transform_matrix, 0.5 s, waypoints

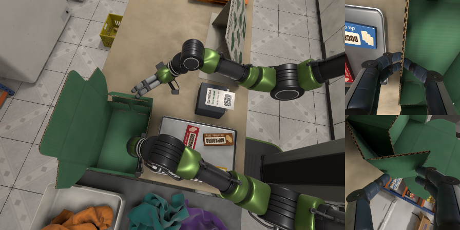R 753 -78 116, 69 64 -33, -5 50 87, 49, tips 0 -34 145, 12 32 146, -12 32 147. L 685 107 60, 8 -15 -98, 100 6 7, 0, tips 0 6 143, 12 -8 145, -12 -7 146. Base. Camera 590 201 727, 3 -34 -94, -97 -24 5
right matrix: -0.718 -0.045 0.695 0.753 0.588 0.495 0.640 -0.078 -0.373 0.868 -0.329 0.116; gripper: 0.049; thumb: 0.000 -0.034 0.145; index: 0.012 0.032 0.146; middle: -0.012 0.032 0.147
left matrix: -0.051 0.995 0.084 0.685 0.986 0.063 -0.155 0.107 -0.159 0.075 -0.984 0.060; gripper: 0.000; thumb: 0.000 0.006 0.143; index: 0.012 -0.008 0.145; middle: -0.012 -0.007 0.146
base: 0.000 0.000 0.000

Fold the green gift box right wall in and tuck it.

right matrix: -0.729 -0.037 0.683 0.755 0.619 0.389 0.682 -0.082 -0.291 0.921 -0.261 0.096; gripper: 0.090; thumb: 0.000 -0.052 0.145; index: 0.012 0.061 0.145; middle: -0.012 0.050 0.147
left matrix: -0.052 0.996 0.073 0.683 0.986 0.063 -0.152 0.107 -0.156 0.064 -0.986 0.049; thumb: 0.000 -0.015 0.131; index: 0.012 0.010 0.137; middle: -0.012 0.011 0.136
